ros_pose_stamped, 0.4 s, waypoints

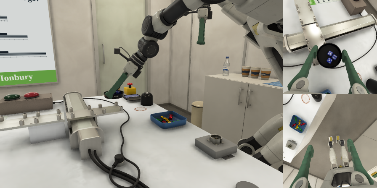R 428 69 361, 0 0 -100, 0 -100 0, 124. L 771 441 145, 62 17 -77, 27 -96 1, 88. Camera 360 1155 330, 35 -91 -24, -93 -36 -1
right_pose: {position: {x: 0.4282, y: 0.0686, z: 0.3612}, orientation: {x: 1.000, y: 0.000, z: 0.001, w: 0.000}}
right_gripper: {position: 0.1240}
left_pose: {position: {x: 0.7705, y: 0.4407, z: 0.1451}, orientation: {x: -0.932, y: -0.128, z: -0.337, w: 0.042}}
left_gripper: {position: 0.0878}

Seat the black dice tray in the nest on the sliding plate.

right_pose: {position: {x: 0.4282, y: 0.0684, z: 0.3613}, orientation: {x: 1.000, y: 0.000, z: 0.000, w: 0.000}}
left_pose: {position: {x: 0.8309, y: 0.5400, z: 0.1458}, orientation: {x: -0.888, y: -0.306, z: -0.323, w: 0.113}}
left_gripper: {position: 0.0770}
